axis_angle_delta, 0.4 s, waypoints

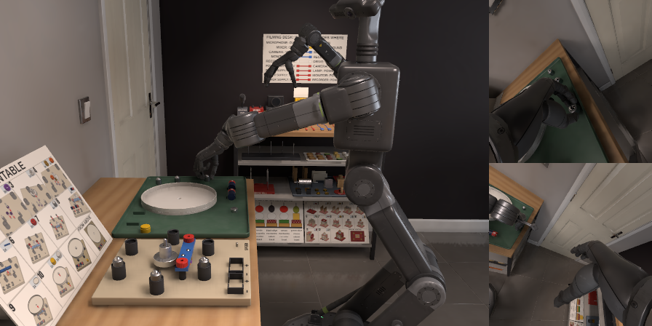R 306 -331 352, 0 0 -100, 100 0 0, 96, tips 15 -12 123, 21 106 124, 4 106 125, -13 107 122, -28 104 102. L 538 -72 25, 0 0 -100, -97 -24 0, 17, tips 15 -31 125, 24 -63 126, 7 -63 125, -10 -41 66, -21 -39 59. Base. Camera 40 1368 524, 23 -93 -28, -97 -24 1

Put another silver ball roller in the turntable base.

right position: 0.0 0.0 0.0
left position: 0.0 0.0 0.0; gripper: 0.0; thumb: 0.2 -1.7 -0.6; index: -0.1 0.8 -0.3; middle: -0.1 0.6 -0.3; ring: 0.0 0.0 -0.3; little: 0.1 0.0 -0.3
